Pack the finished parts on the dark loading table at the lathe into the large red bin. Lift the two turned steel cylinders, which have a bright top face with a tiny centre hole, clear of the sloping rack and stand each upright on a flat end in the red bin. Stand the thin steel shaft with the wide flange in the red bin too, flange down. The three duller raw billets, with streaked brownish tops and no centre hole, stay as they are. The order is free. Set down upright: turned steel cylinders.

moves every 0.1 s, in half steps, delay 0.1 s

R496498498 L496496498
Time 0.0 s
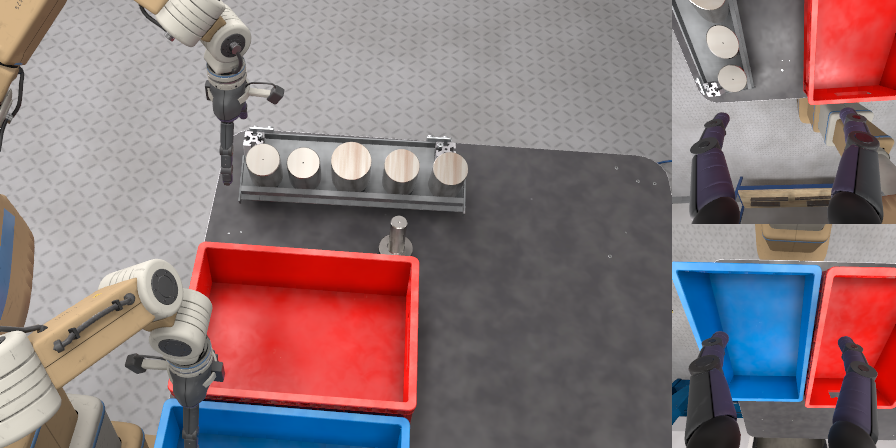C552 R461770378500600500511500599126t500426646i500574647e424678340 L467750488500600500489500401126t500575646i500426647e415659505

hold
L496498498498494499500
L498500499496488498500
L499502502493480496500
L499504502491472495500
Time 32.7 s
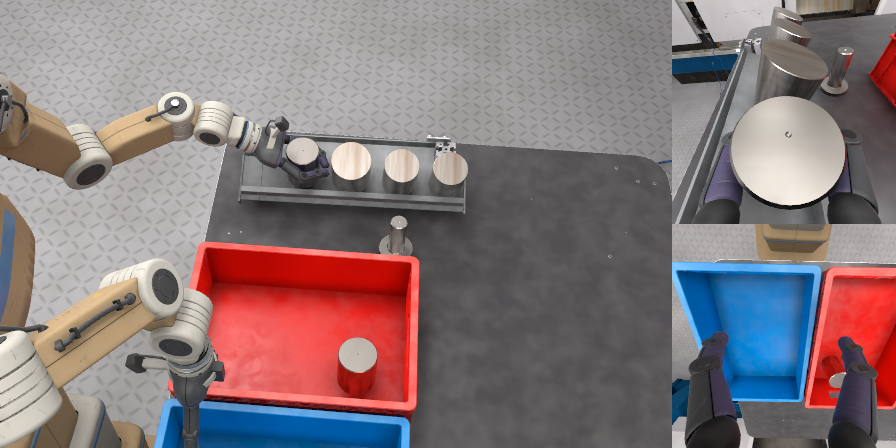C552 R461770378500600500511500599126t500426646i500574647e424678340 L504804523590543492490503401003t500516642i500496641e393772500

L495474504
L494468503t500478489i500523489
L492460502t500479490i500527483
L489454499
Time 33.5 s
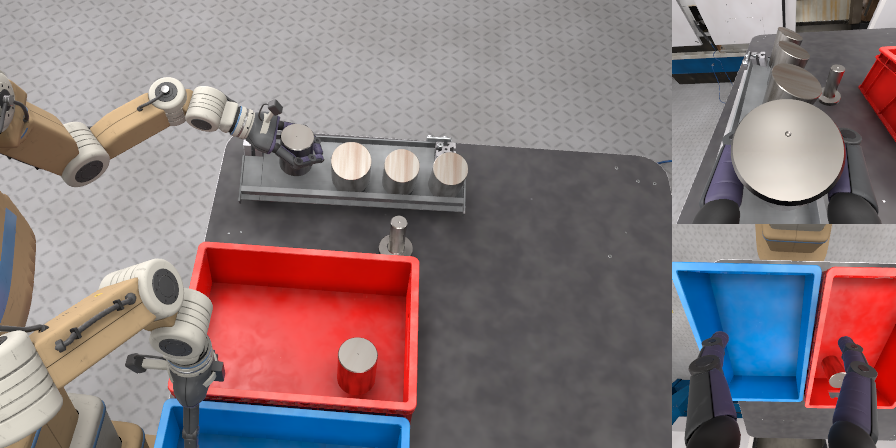C552 R461770378500600500511500599126t500426646i500574647e424677339 L501794524590542491490500400000t500515642i500499638e391772501

hold
hold
hold
hold
L495486497
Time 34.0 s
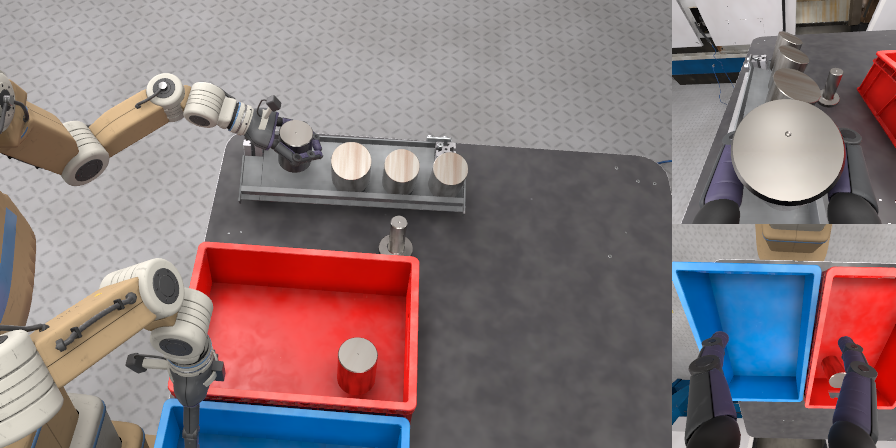C552 R461770378500600500511500599126t500426646i500574647e424677339 L501793524591541491490500400000t500515642i500499638e390772502

hold
Le526494494
L497486494
L501478482e527498487
L504468471501498507500e525502484
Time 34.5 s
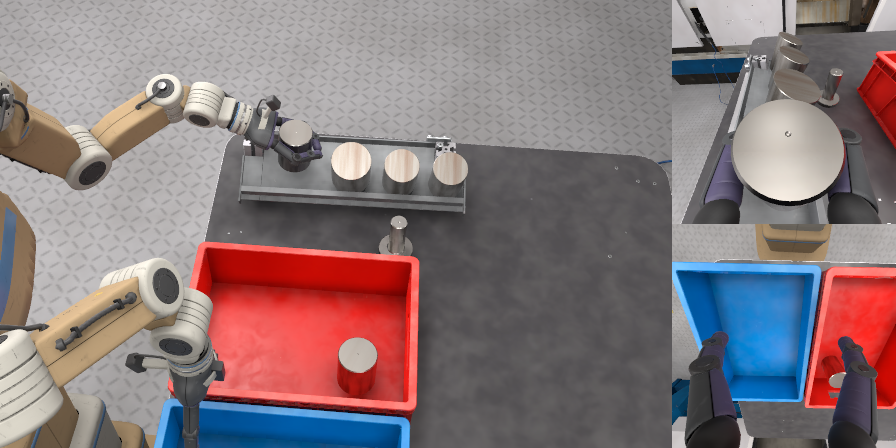C552 R461770378500600500511500599126t500426646i500574647e425677339 L501792524591541491490500400000t500515642i500499638e393773498

L511458454501494507500e523502478
L519450440501494507500
L522452425501492507500
L526456414500490504500
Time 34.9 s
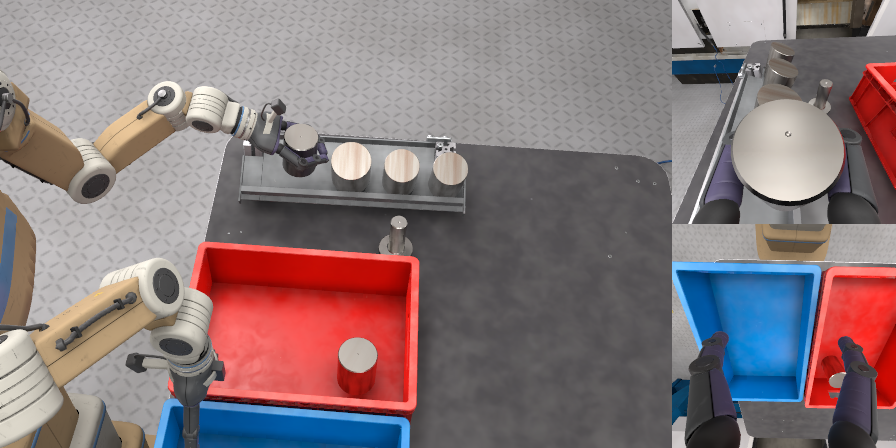C552 R461770378500600500511500599126t500426646i500574647e424677339 L505786514591542495494500400000t500515642i500499638e396775489

L530464402500490504500
L532472397501490507500
L533482395501490507500
L534486391500490504500
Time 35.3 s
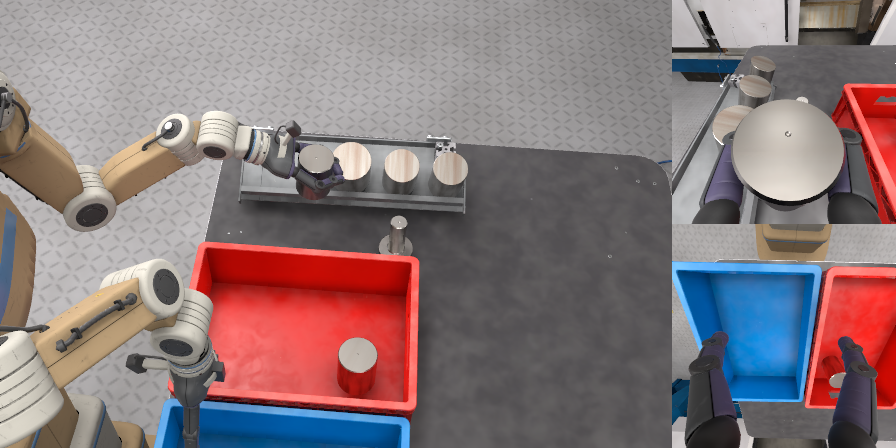C552 R461770378500600500511500599126t500426646i500574647e424677339 L513781494591542502502500400000t500515642i500499638e398777475

L531488392500488504500
L530488393501488507500
L533486393501488507500
L533488393502488505500
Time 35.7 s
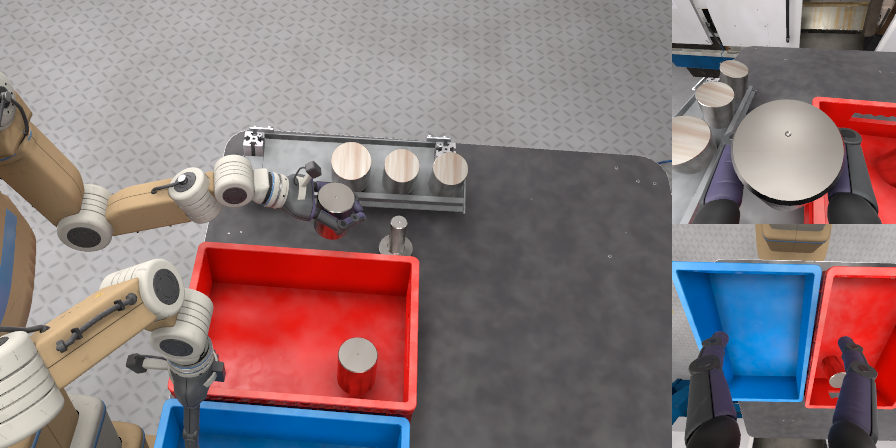C552 R461770378500600500511500599126t500426646i500574647e424677340 L522782472590543509511499401000t500515642i500499638e404774465

L530494398502488505500
L527506403501490507500
L521524423499492506500
L512544443499496506500e536466467
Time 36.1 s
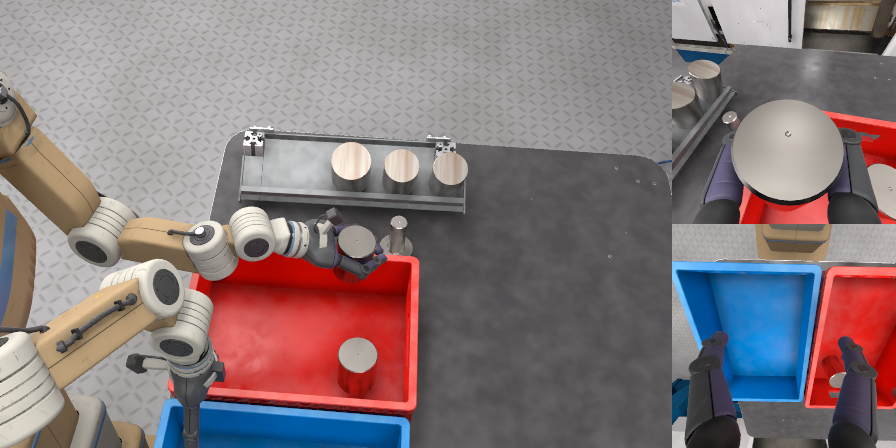C552 R461770378500600500511500599126t500426646i500574647e424677340 L529785452589543518519500402000t500515642i500499638e413767452

L505556466499498506500e529478493
L500556484e525484500
L495558493
L495556493
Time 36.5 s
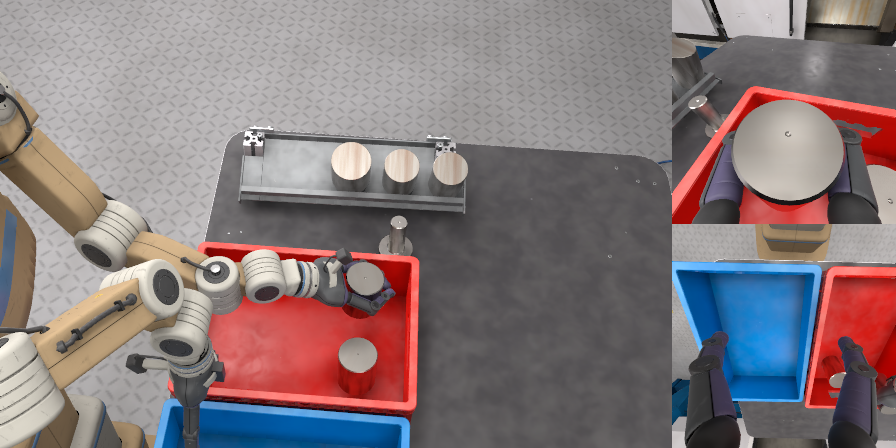C552 R461770378500600500511500599126t500426646i500574647e424677340 L531800447588543520522501402000t500515642i500499638e416765451

L495552493
L495546493
L497534494497500505500
L498522499499500506500
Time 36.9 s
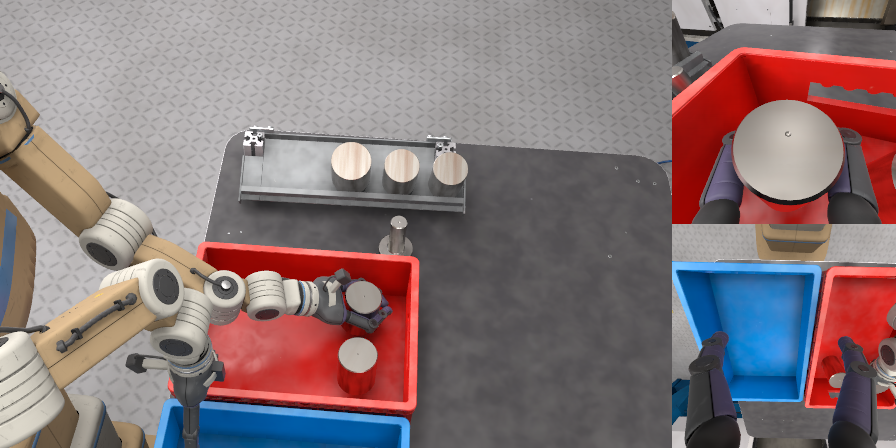C552 R461770378500600500511500599126t500426646i500574647e424677340 L531814447588543520522500402000t500515642i500499638e420760449

L500510504e554444488
L496506498e549442492
L489508494e534464496
L488506489497500510500e518484501
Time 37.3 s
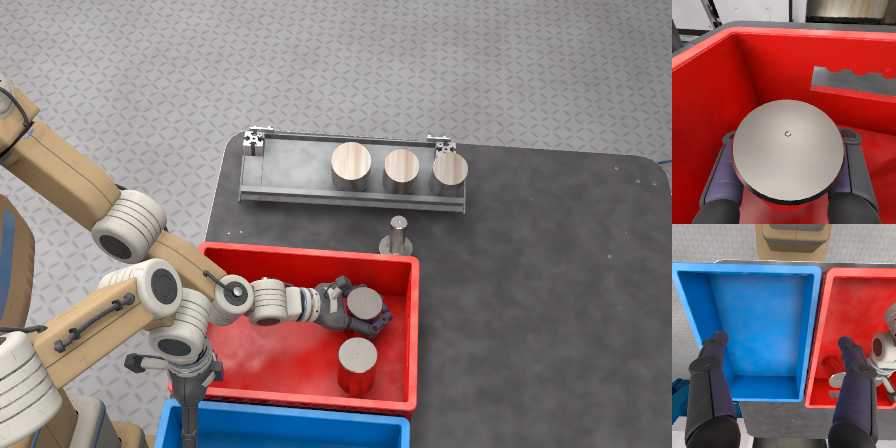C552 R461770378500600500511500599126t500426646i500574647e425677340 L532816447589542520522500403000t500515642i500499638e428752447

Le509494505
hold
L488506493
L489512494t500484493i500520489
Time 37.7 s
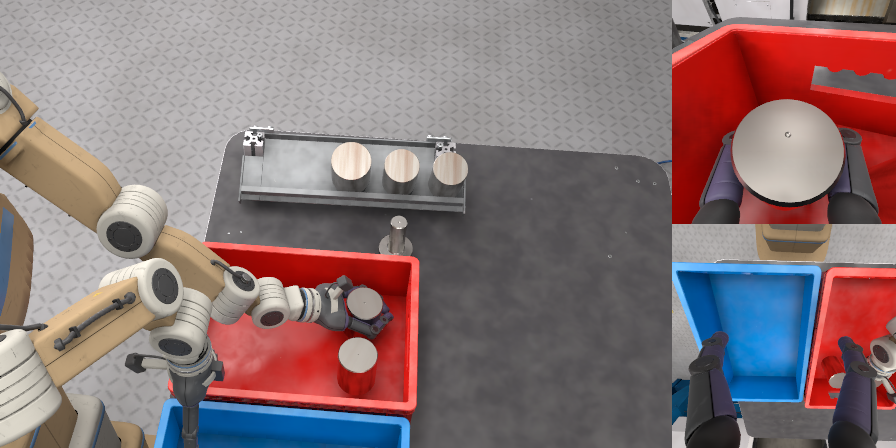C552 R461770378500600500511500599126t500426646i500574647e425677340 L532817447588543520522500402000t500514642i500499638e428751447

Lt500493497i500509496
L488512493t500501500i500499500
Lt500503500i500498500
Lt500504500i500498500
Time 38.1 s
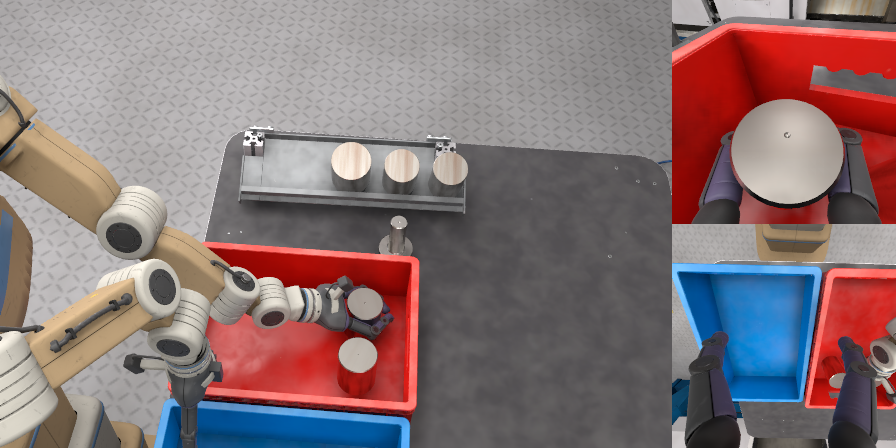C552 R461770378500600500511500599126t500426646i500574647e425678340 L532817446588544519522499402005t500516642i500495640e429751447

Lt500516502i500480504
Lt500525503i500467506
L488502498501500503500t500528503i500462505
Lt500510502i500472503
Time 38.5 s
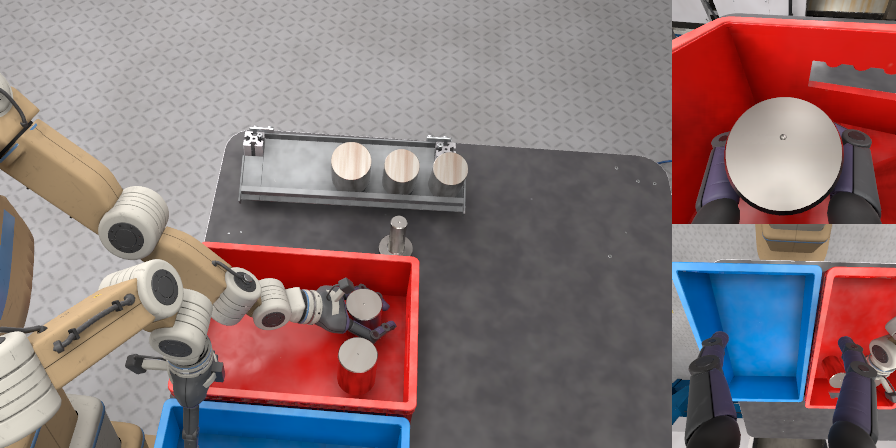C552 R461770378500600500511500599126t500426646i500574647e424678340 L532818446587545519522499402046t500536645i500473645e429751447

Lt500498501i500492501
Li500504500
L491496500i500507500
Lt500498500
